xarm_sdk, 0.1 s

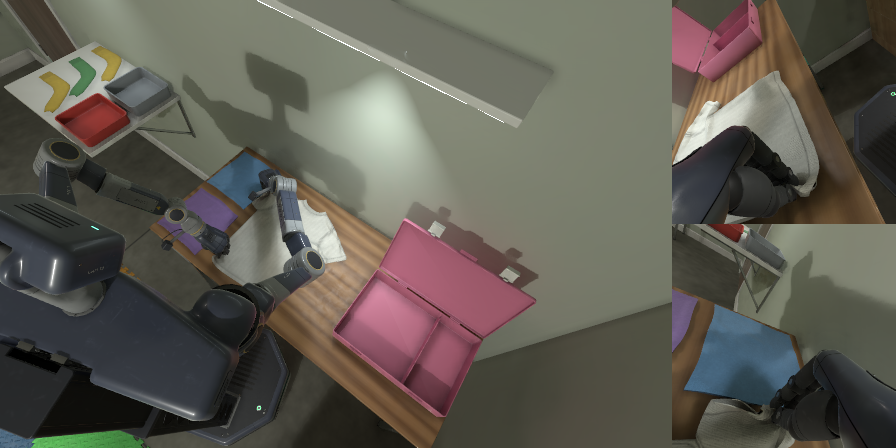R 652 10 81, 9 17 -98, 69 70 18, 0, tips 14 42 125, 22 52 126, 4 51 126, -13 47 121, -27 49 109. L 352 74 46, 3 6 -100, 12 99 6, 0, tips 13 -40 125, 22 -49 125, 3 -50 126, -12 -47 122, -27 -49 109. Base. Camera -10 -418 1161, 48 10 -87, 29 -95 6
right.set_servo_cartesian([652.0, 9.8, 80.9, 169.6, -3.1, 136.1])
right.set_gripper_position(0)
right.move_thumb(14.3, 41.6, 124.7)
right.move_index(21.7, 51.7, 126.1)
right.move_middle(4.5, 50.7, 125.5)
right.move_ring(-12.6, 47.3, 121.5)
right.move_little(-27.2, 48.5, 109.4)
left.set_servo_cartesian([352.2, 73.7, 46.1, 176.3, 1.1, 172.9])
left.set_gripper_position(0)
left.move_thumb(13.3, -40.3, 125.1)
left.move_index(22.0, -49.3, 125.4)
left.move_middle(3.0, -50.0, 126.1)
left.move_ring(-12.3, -46.8, 121.5)
left.move_little(-27.2, -49.1, 109.2)
base.move(0.0, 0.0, 0.0)

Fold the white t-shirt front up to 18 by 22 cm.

right.set_servo_cartesian([644.0, -13.2, 91.1, 166.5, -4.9, 136.3])
right.move_thumb(19.3, 78.2, 104.8)
right.move_index(18.8, 29.6, 115.8)
right.move_middle(4.5, 40.7, 120.3)
right.move_ring(-12.6, 48.2, 121.5)
right.move_little(-27.1, 49.3, 109.2)
left.set_servo_cartesian([346.9, 62.9, 53.6, 172.2, 1.7, 172.8])
left.move_thumb(19.2, -78.8, 105.1)
left.move_index(18.8, -29.8, 115.6)
left.move_middle(4.6, -38.6, 119.8)
left.move_ring(-12.3, -46.5, 121.5)
left.move_little(-27.5, -49.3, 109.2)
